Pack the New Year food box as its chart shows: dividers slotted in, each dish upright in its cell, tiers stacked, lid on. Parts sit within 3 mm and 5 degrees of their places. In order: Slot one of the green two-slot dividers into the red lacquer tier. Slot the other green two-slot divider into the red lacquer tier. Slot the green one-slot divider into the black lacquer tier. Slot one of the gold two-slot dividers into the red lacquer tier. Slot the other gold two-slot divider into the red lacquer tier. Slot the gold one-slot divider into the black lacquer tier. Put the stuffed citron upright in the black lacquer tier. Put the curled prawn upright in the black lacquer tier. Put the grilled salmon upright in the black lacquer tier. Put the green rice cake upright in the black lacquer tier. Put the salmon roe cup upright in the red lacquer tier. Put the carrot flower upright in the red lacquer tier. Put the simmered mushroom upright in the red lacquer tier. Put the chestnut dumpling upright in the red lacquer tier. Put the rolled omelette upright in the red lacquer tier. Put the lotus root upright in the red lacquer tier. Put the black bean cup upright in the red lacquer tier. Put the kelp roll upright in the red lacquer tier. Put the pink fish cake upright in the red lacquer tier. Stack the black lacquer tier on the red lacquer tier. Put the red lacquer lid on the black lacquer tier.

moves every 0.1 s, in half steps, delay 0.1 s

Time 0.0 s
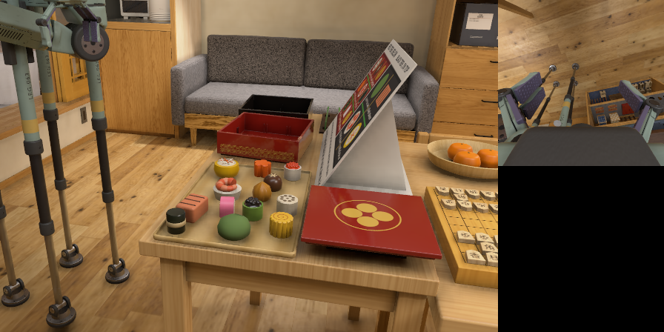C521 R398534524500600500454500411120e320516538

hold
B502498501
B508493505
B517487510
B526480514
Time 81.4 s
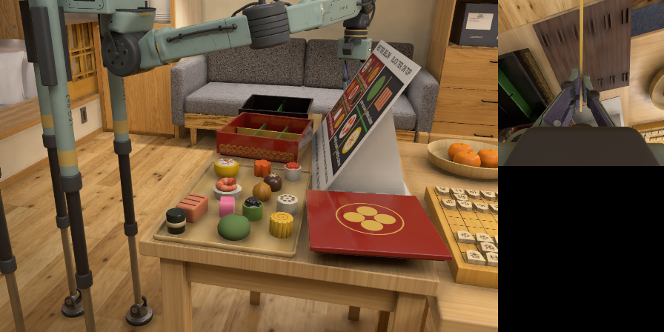C521 R572569577501600499586499449003e510519511

R441500509501536503500e484488472
R442500507501536503500
R445500507502538501500
R446500505502538501500
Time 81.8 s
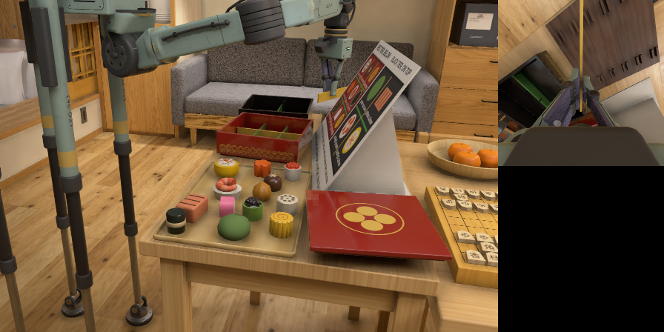C521 R559569578501600499569499428003e506517505

R444500504499536502500e485484479
R446502505499536502500
R448502506502536501500
R449502504502536501500
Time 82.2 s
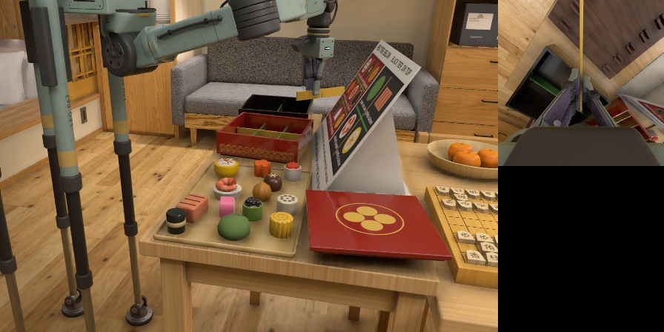C521 R548569579500600499546499411003e503514500

R447498503500536500500e483480485
R448498506499536502500
R446500505501536503500
R445500502502536501500e489496484
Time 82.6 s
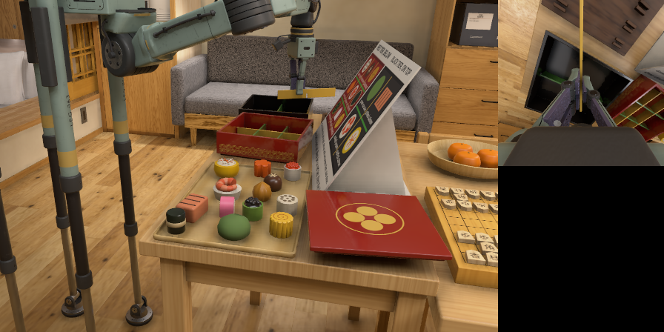C521 R536569580500600499520499402003e500510497

R447498503500536500500e493508484
R448498506500536500500
R448502506499536502500
R451504503501534503500e498504492
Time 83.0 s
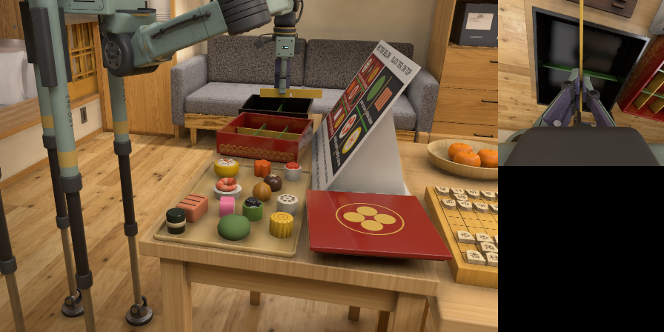C521 R524569581501600500494500400003e498510495

R464514502502524501500e508530491
R484524500500510500500
R495518501
hold
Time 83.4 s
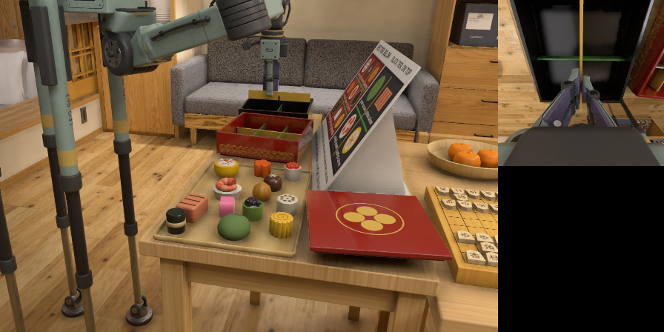C521 R518572582500600500479500402003e499514494

R500500500
hold
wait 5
R500502500
R501504498502502501500
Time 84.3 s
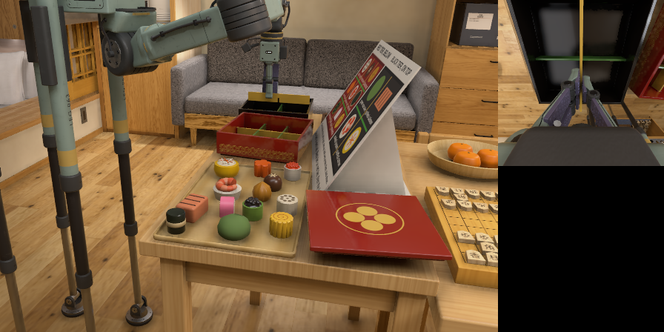C521 R518572582500600500480500402003e499514494

R501504498
R500504500500500500500
R500508500
R500514500
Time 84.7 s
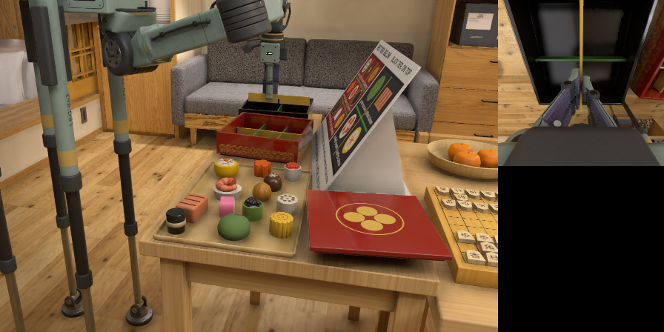C521 R518573582500600500479500402003e499515493

R500518500
R500522500
R500522500
R501522498
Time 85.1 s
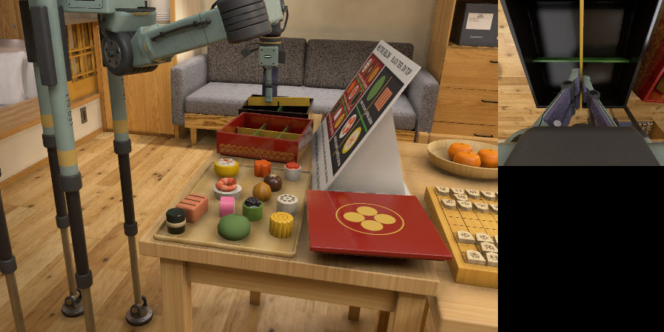C521 R518577582502600500479500402003e499516493

hold
R501512498
hold
hold
hold
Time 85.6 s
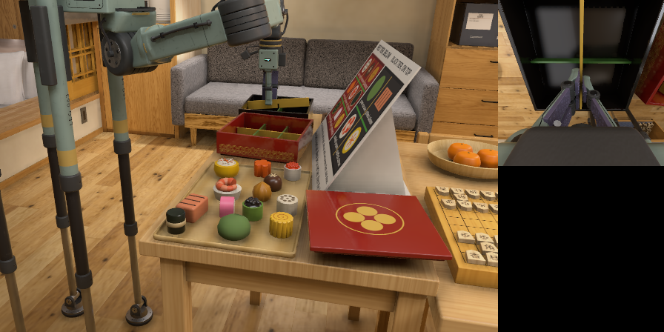C521 R518577582502600500479500402003e499516493

hold
hold
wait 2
R501504498
R501500498
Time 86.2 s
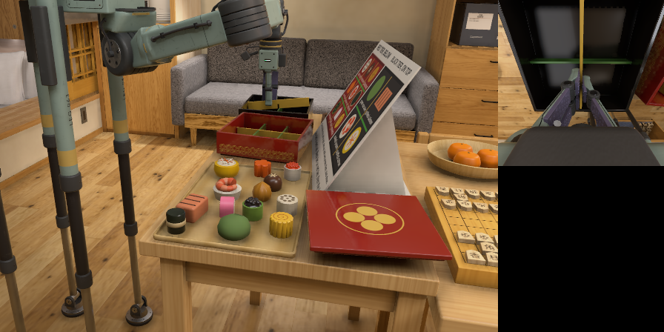C521 R518578582502600500479500402003e499517493

R501496498
R500492500
R501490503501500505500
R501488503501500510500
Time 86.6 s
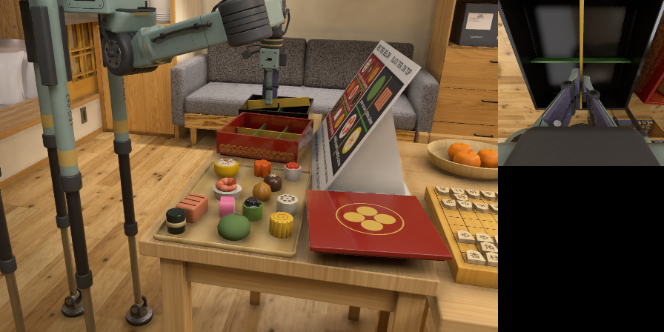C521 R518576582499600500479500402003e499517493

R502488501503500511500
R502488501503500511500
hold
hold
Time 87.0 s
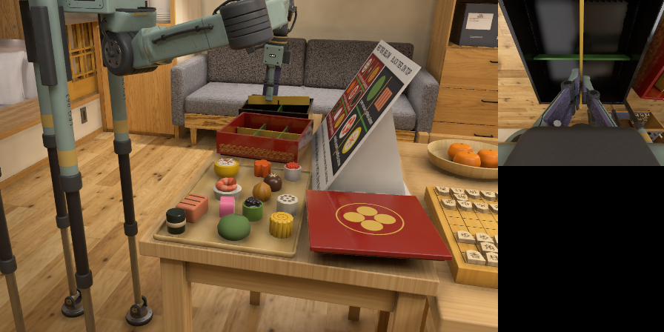C521 R518574582492600502479500402003e500518494

R500500500500500500500
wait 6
R498500496
R496500495
R498500496500498500500
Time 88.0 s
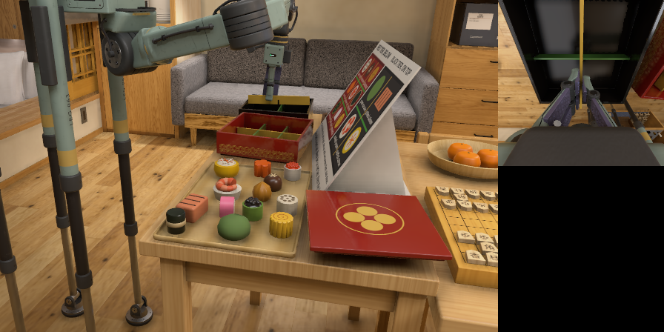C521 R518574582492600502479500402003e500518493

hold
R500502500501500503500
R500504500500500504500
R501504498501500505500
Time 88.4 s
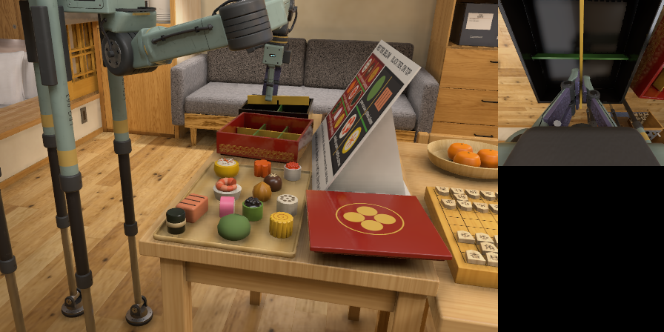C521 R518574581490600502480500402003e500519493

R501504498501500505500
R500504500
R502504501
hold
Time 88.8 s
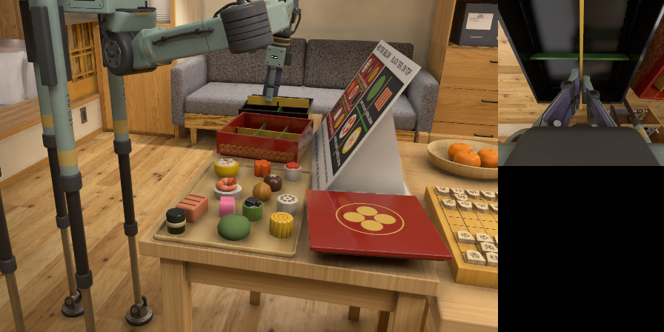C521 R518575581487599503480500402003e500520493

R500502500
hold
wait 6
R502504501
R502508504499500502500
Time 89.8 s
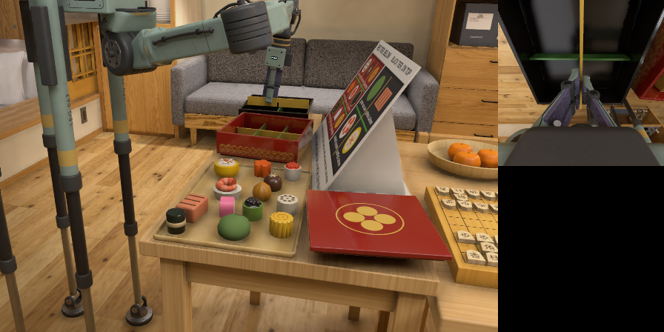C521 R518576581488599503480500402003e500520493

R501512503
R499514502
R500510500
hold
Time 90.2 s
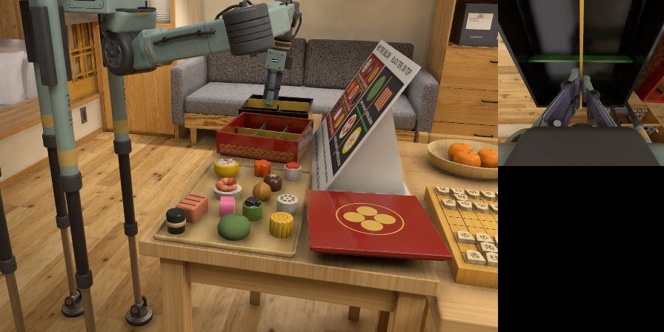C521 R518578582487599502480499402003e501522494

R500500500502500501500
hold
hold
hold
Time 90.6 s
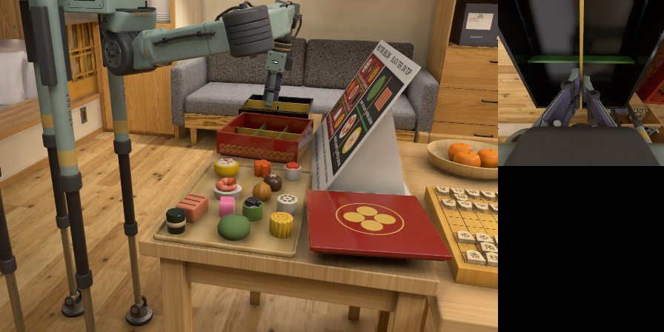C521 R518578582486599503480500402003e501522493

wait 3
R500502500
R500506500498500499500
R500510500
R500512500
R500512500
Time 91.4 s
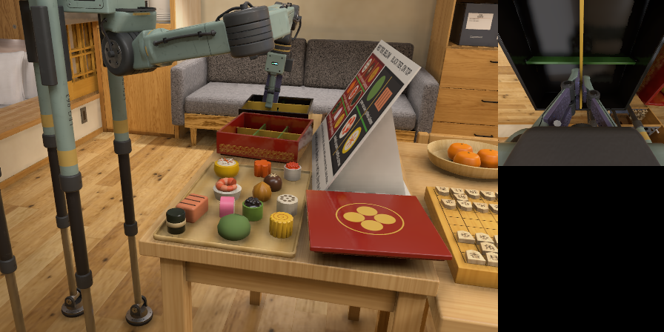C521 R518580582487599502480499402003e501523493

R500512500
R500512500e497500498
R500512500
R500510500
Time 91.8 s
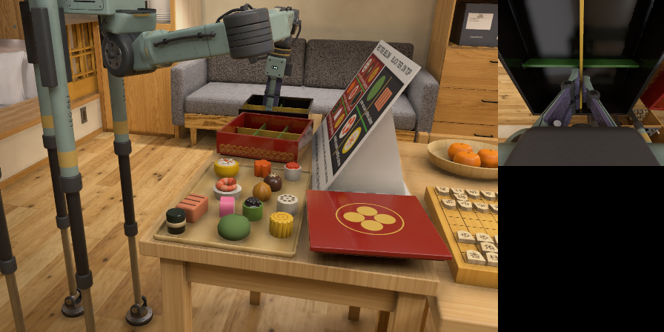C521 R518583582487599502480499402003e501523493

R499510502
R499514502
R500514500
hold
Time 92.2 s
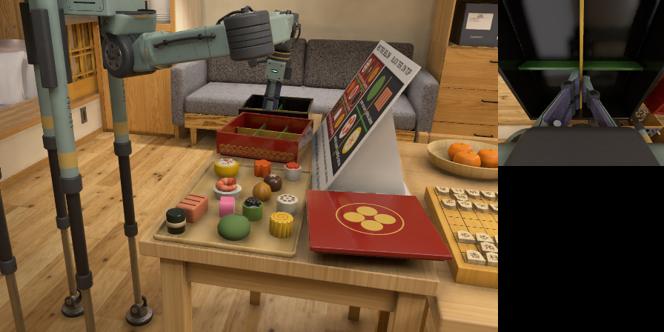C521 R518585582487599502480499402003e502525493

hold
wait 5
R500502500500500500514
hold
hold
